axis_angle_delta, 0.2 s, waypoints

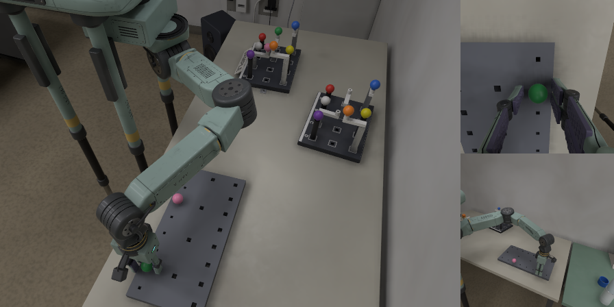R 369 -564 42, 0 0 -100, -100 1 0, 44. Base. Camera 667 -814 876, -19 60 -78, 96 28 -1

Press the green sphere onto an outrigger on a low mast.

position: 0.0 0.0 0.0
base: 0.0 0.0 0.0
